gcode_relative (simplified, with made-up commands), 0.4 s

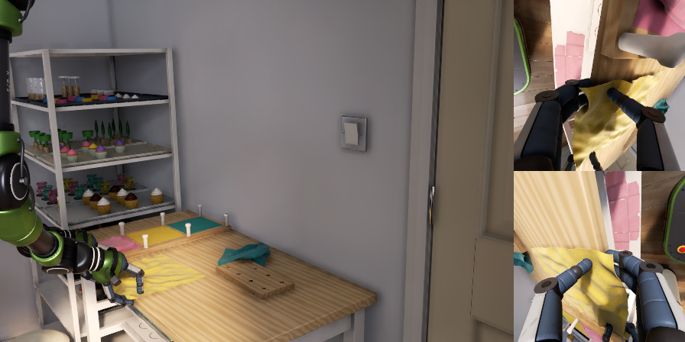R 346 -102 785, 52 4 -85, -85 13 -51, 19, tips 0 -19 145, 12 16 146, -12 17 146. L 346 92 784, 56 -5 -82, 82 9 56, 21, tips 0 20 145, 12 -18 147, -12 -18 146. Base. Camera -134 -1303 1383, 59 78 -21, 80 -60 -3

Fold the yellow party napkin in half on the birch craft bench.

T1 G91 G1 X-2.4 Y0.8 Z6.6 A0.0 B0.0 C0.0 S24.8
T1 M100 (thumb) 0.0 -1.0 0.1
T1 M100 (index) 0.0 1.1 0.0
T2 G91 G1 X-2.5 Y2.5 Z4.6 A0.2 B0.7 C0.0 S25.7
